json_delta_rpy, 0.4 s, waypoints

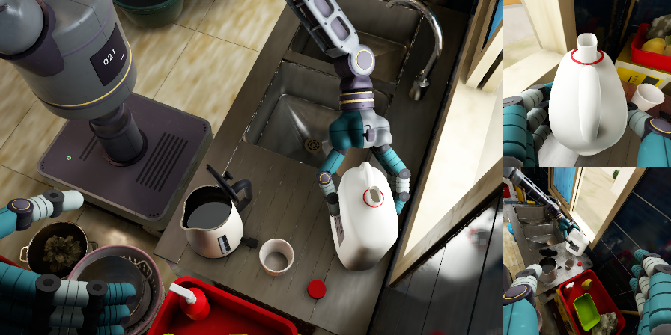R 661 -612 1490, 63 56 -54, 77 -53 34, 202, tips 0 -119 232, 37 116 235, 0 116 235, -37 116 235. L 1018 -179 1023, 41 -75 -52, -88 -47 0, 112, tips 0 71 232, 37 -70 234, 0 -69 234, -37 -67 234. Camera 967 -682 2148, -20 39 -90, 91 40 -3

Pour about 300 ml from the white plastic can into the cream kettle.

{"right": {"position": {"x": 0.1, "y": -0.2, "z": 0.1}, "rotation": {"roll": 0.0, "pitch": -0.1, "yaw": 0.0}, "middle": {"middle_x": 0.0, "middle_y": -0.1, "middle_z": 0.0}, "ring": {"ring_x": 0.0, "ring_y": -0.1, "ring_z": 0.0}}, "left": {"position": {"x": -4.3, "y": -1.0, "z": 66.5}, "rotation": {"roll": -0.4, "pitch": 0.3, "yaw": 0.1}, "grip": 0.48, "thumb": {"thumb_x": 0.0, "thumb_y": -24.7, "thumb_z": -2.9}, "index": {"index_x": 0.0, "index_y": 13.7, "index_z": -0.9}, "middle": {"middle_x": 0.0, "middle_y": 14.7, "middle_z": -0.9}, "ring": {"ring_x": 0.0, "ring_y": 17.8, "ring_z": -1.8}}}
